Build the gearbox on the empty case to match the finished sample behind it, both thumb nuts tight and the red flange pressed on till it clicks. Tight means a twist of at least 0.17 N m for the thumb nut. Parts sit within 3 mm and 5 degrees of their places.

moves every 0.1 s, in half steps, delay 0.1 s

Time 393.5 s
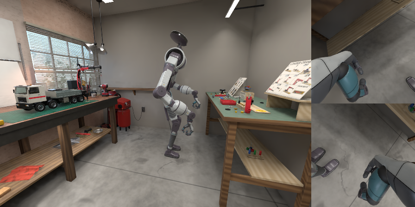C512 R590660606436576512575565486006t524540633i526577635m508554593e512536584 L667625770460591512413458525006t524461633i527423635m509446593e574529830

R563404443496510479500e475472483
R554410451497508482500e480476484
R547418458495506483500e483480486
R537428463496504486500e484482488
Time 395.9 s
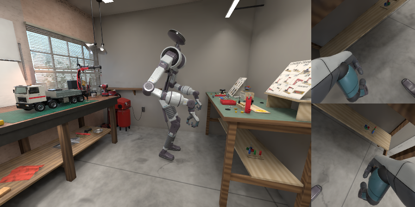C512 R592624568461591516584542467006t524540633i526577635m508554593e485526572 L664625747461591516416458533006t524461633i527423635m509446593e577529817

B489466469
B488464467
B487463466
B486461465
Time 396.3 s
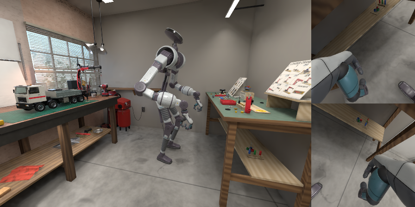C512 R571624555462591519581542459006t524540633i526577635m508554593e466526567 L659625726463591519419458541006t524461633i527423635m509446593e579529804

B486460464
B486459463
B486459463
B486459463
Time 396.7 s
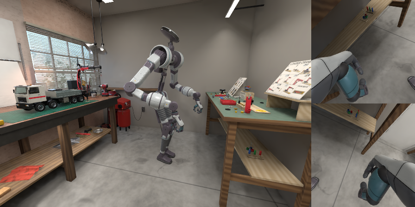C512 R546624541465591523576542451006t524540633i526577635m508554593e442526565 L651625702465591523424458549006t524461633i527423635m509446593e580529788

R500500500 B486459463
B486460463
B486460464
B487461465
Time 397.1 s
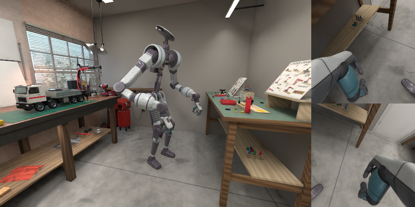C512 R516624528468591527570542442006t524540633i526577635m508554593e413526565 L639625676468591527430458558006t524461633i527423635m509446593e578529768

B487462466
B488464467
B488466469
B489469471
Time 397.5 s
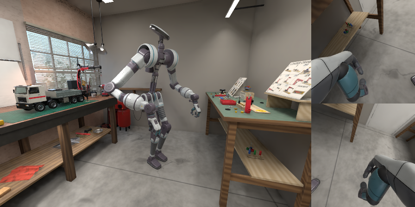C512 R494624522470591530565542437006t524540633i526577635m508554593e397526566 L629625659471591530435458563006t524461633i527423635m509446593e576529757

B490471474
B492473476
B492476478
B493479481
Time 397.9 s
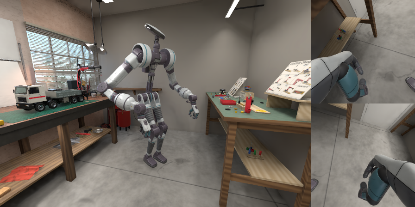C512 R474624518472591532560542432006t524540633i526577635m508554593e379526569 L619625644473591532440458568006t524461633i527423635m509446593e573529746

B494482484
B496485487
B497489490
B498492493
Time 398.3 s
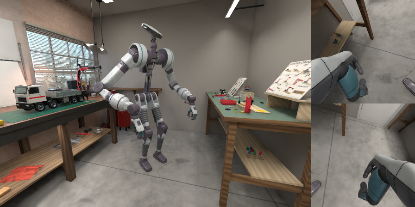C512 R462624516474591533557542430006t524540633i526577635m508554593e369526572 L612625636474591533443458571006t524461633i527423635m509446593e571529739

B498496496
B500498497
B505497496
B511494491
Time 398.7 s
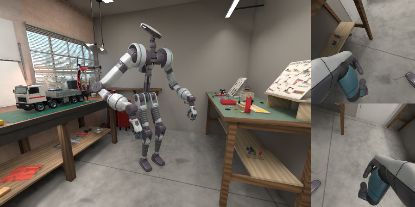C512 R459624515474591533556542429006t524540633i526577635m508554593e366526573 L611625634475591533444458571006t524461633i527423635m509446593e571529737

B517490486
B523487480
B528483475
B533480471
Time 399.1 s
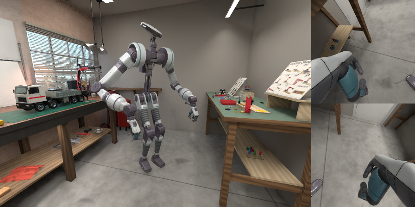C512 R455624508475591534553542426006t524540633i526577635m508554593e365526570 L612625620476591534447458574006t524461633i527423635m509446593e575528727

B538477467
B543474462
B547471458
B550468455
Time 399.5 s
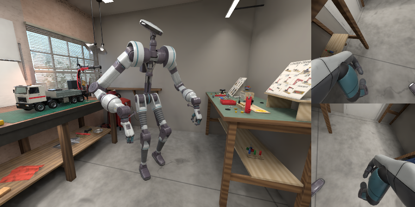C512 R443624491480591537544542421006t524540633i526577635m508554593e360526562 L612625584480591537456458579006t524461633i527423635m509446593e588528692

B554466452
B557464449
B560463447
B562461445
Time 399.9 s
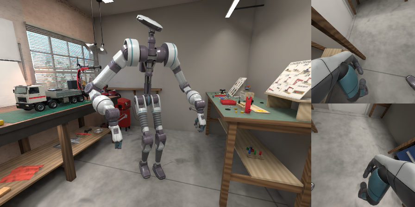C512 R428624474484591539534542416006t524540633i526577635m508554593e355526556 L607625546485591539466458584006t524461633i527423635m509446593e596529661

B564460443
B565458441
B565458441
B565458441
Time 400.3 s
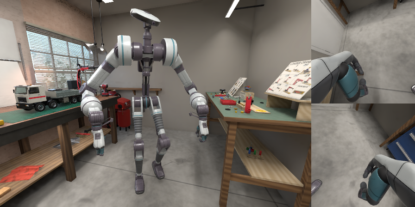C512 R405624455491591541520542412006t524540633i526577635m508554593e347526548 L593625496491591541480458589006t524461633i527423635m509446593e601529612

B565459442
B565459442
B564460443
B562461445
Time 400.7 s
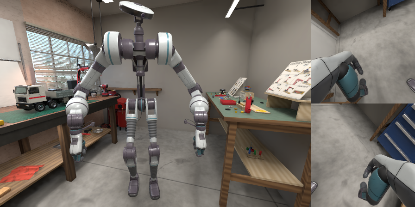C512 R379624440498591542505542410006t524540633i526577635m508554593e337526541 L571625449498591542495458591006t524461633i527423635m509446593e598529562

B559462447
B556464449
B553466452
B550469456
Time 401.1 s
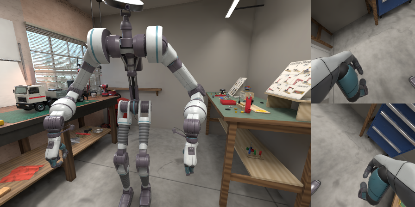C512 R353624430504591542491542410006t524540633i526577635m508554593e327526536 L545625410505591542509458590006t524461633i527423635m509446593e588529517

B547472459
B542475463
B537478467
B532481472
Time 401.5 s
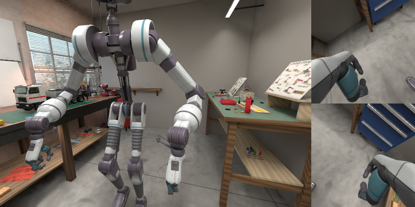C512 R333624425509590542481543411006t524540633i526577635m508554593e318526533 L521625383510591541519458589006t524461633i527423635m509446593e576529483

B527484476
B522487481
B516491486
B510494491
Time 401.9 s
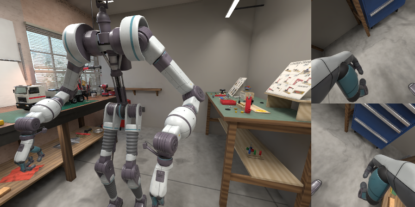C512 R321624423512591541475542413006t524540633i526577635m508554593e313526532 L506625370512591540525458587006t524461633i527423635m509446593e567529464

hold
hold
hold
hold
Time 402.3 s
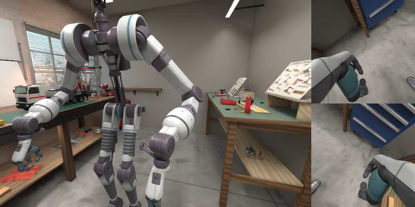C512 R319624423512591541474542413006t524540633i526577635m508554593e312526532 L504625368513591540526458587006t524461633i527423635m509446593e564529460

hold
hold
R497498475493502502500 L480498484493500502500
R494494447484504508500 L459494468488502506500
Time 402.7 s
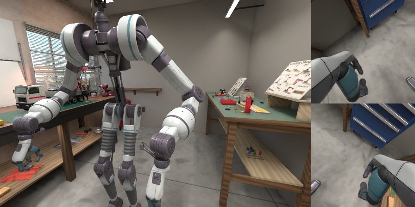C512 R319624423512591540474542413006t524540633i526577635m508554593e312526532 L504625367512591540526458587006t524461633i527423635m509446593e564528460

R491490418476504511500 L437492450481502508500
R489490404473504512500 L426492439477504510500
R487490395469506513500 L419492435474504510500
R485490394469506513500 L416490433473502509500
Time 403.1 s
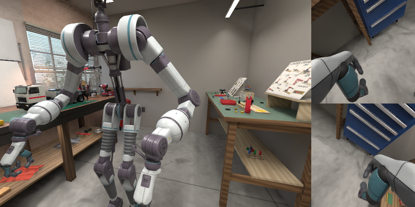C512 R317622402506597522468522408006t524540633i526577635m508554593e319534526 L489623354507597525530474592006t524461633i527423635m509446593e556537457

R487490395468506515500 L414490434473502509500
R486488392468506515500 L416490433473504512500
R489492392468508515500 L417490431473504512500
R488492390468506515500 L416492433471502510500
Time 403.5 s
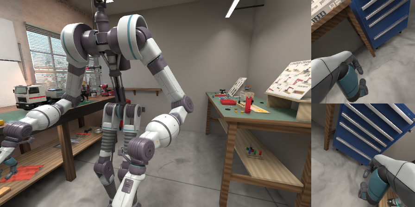C512 R314620383498600503463502407006t524540633i526577635m508554593e326542519 L473621342501600509533491594006t524461633i527423635m509446593e547543455

R488492393468506515500 L414492431471502510500
R485490394465506515500 L414492434471504510500
R488492393465506515500 L416492433473504512500
R489494392468506515500 L416494433473504512500
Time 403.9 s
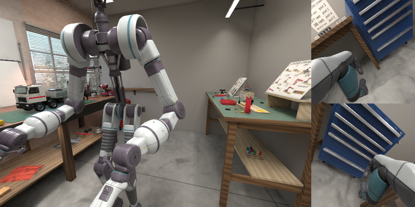C512 R310618357487597479460475412006t524540633i526577635m508554593e341554504 L454619325494599488535513593006t524461633i527423635m509446593e530553451

R489492392468508515500 L416492433471504510500
R488492390466508517500 L416494433471502510500
R489494392466506517500 L416494433471502510500
R488494393468506515500 L416494433473504512500
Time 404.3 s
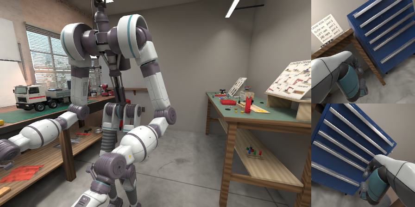C512 R307616336477590462459455420006t524540633i526577635m508554593e355560491 L438618312487595472535531589006t524461633i527423635m509446593e518558447

R487494400469506513500 L416494433473504512500
R491496411473506512500 L416494433473502512500
R497498431480506509500 L416496433471502510500
R499500450485504509500 L417494434471504510500
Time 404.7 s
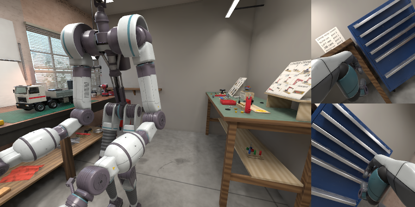C512 R304615316469578446461438432006t524540633i526577635m508554593e374563467 L421616297479587456534549580006t524461633i527423635m509446593e500562441

R497500475 L425496440475504508500
R499500492 L434496448478502508500
L449498462484500508500
L463498473488500506500
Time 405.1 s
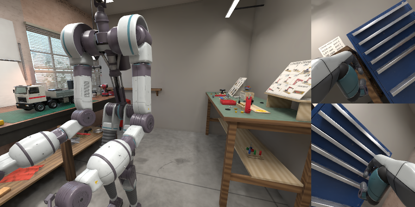C512 R304614311466575443462434436006t524540633i526577635m508554593e382562456 L406615285473577443532563570006t524461633i527423635m509446593e483563433

L482498483493500502500
hold
hold
hold
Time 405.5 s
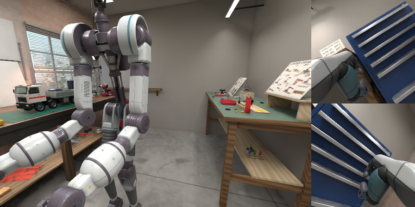C512 R304615312466575443462433436006t524540633i526577635m508554593e383562456 L402615282472575440531567568006t524461633i527423635m509446593e476562430

hold
hold
R502506501 L500506503
R502520507e504512501 L502520507e502512504
R503536510501500498500e503528505 L503538510503500500500e503526505
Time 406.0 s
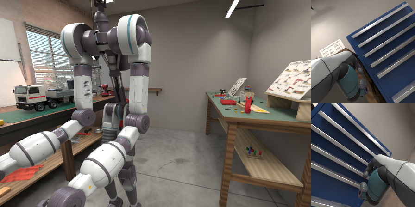C512 R304616312466575443462433436006t524540633i526577635m508554593e383562456 L402616282472574439531567568006t524461633i527423635m509446593e476563430

R501552511e500544510 L504550508e506544505
R500546503500500500500e498552506 L502546501e503550502
R500552500e502554501 L502552501e502554501
R501556498e502554497 L500556500500500500500e500554500
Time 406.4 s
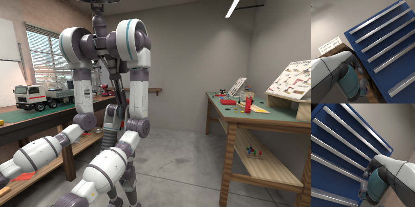C512 R305626314466576444461435435006t524540633i526577635m508554593e383569458 L403626284472576441532565569006t524461633i527423635m509446593e477569431

R500546497e501552498 L500546497e500552500
R500538497e499550502 L500540497e500550500
R500538497e499550502 L500538497e502548501
R500538497e498550503 L498538499e502550501
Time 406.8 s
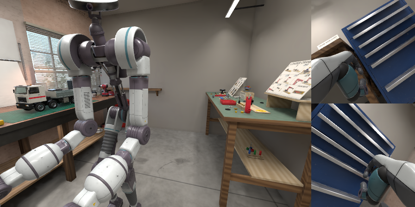C512 R305636314466576444461435435006t524540633i526577635m508554593e383580458 L403636284472576441532565569006t524461633i527423635m509446593e477580431

R500538497e498550503 L498538499e503550500
R500540497e499548502 L500538497497500500500e501548498
R500538497e499546502 L500540497e501546498
R498538499e500546500 L500540497e500546497
